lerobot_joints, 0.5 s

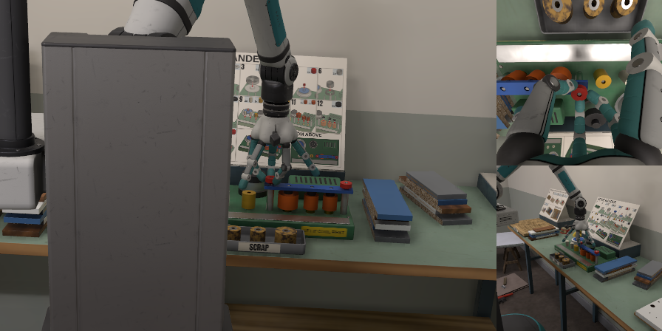R joints 35 41 107 0 33 -63, 479 -293 82, 0 0 -100, 88 47 0, 22, tips 0 -18 146, 103 -33 137, 13 15 146, -11 17 146, -103 -34 137. Torso joints 830. Base. Camera -1178 -19 646, 94 -12 -31, -11 -99 5
{"j1.pos": 35.0, "j2.pos": 40.7, "j3.pos": 106.6, "j4.pos": 0.2, "j5.pos": 32.7, "j6.pos": -63.1, "grip.pos": 14, "thumb_x.pos": 0.0, "thumb_y.pos": -17.9, "thumb_z.pos": 145.8, "index_x.pos": 103.1, "index_y.pos": -33.4, "index_z.pos": 137.2, "middle_x.pos": 12.8, "middle_y.pos": 14.8, "middle_z.pos": 145.6, "ring_x.pos": -10.8, "ring_y.pos": 16.7, "ring_z.pos": 146.2, "little_x.pos": -103.4, "little_y.pos": -34.0, "little_z.pos": 137.3, "t1.pos": 830.0, "forward.pos": 0.0, "left.pos": 0.0, "turn_left.pos": 0.0}

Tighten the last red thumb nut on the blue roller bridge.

{"j1.pos": 35.1, "j2.pos": 40.6, "j3.pos": 106.9, "j4.pos": 0.6, "j5.pos": 32.1, "j6.pos": -3.3, "grip.pos": 5, "thumb_x.pos": 0.0, "thumb_y.pos": -3.4, "thumb_z.pos": 137.8, "index_x.pos": 90.5, "index_y.pos": -29.6, "index_z.pos": 144.6, "middle_x.pos": 2.3, "middle_y.pos": 7.4, "middle_z.pos": 139.7, "ring_x.pos": -3.1, "ring_y.pos": 4.2, "ring_z.pos": 138.9, "little_x.pos": -94.9, "little_y.pos": -31.1, "little_z.pos": 142.9, "t1.pos": 830.0, "forward.pos": 0.0, "left.pos": 0.0, "turn_left.pos": 0.0}
